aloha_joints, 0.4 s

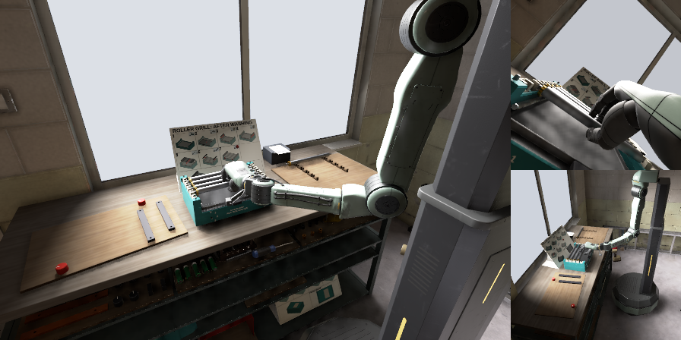R joints -52 -3 92 -76 -48 81, 546 321 119, 68 4 -74, 73 6 68, 16, tips 20 37 148, 31 73 149, 8 72 149, -14 51 67. Torso joints 697. Base. Camera -350 574 633, 83 -34 -44, -38 -92 -1
[-0.907, -0.044, 1.611, -1.333, -0.846, 1.406, 0.14, 0.020, 0.037, 0.148, 0.031, 0.073, 0.149, 0.008, 0.072, 0.149, -0.014, 0.051, 0.067, 0.697, 0.000, 0.000, 0.000]

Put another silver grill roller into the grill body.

[-0.908, -0.043, 1.604, -1.339, -0.846, 1.414, 0.01, 0.020, 0.053, 0.143, 0.030, 0.068, 0.148, 0.008, 0.062, 0.145, -0.014, 0.051, 0.067, 0.697, 0.000, 0.000, 0.000]
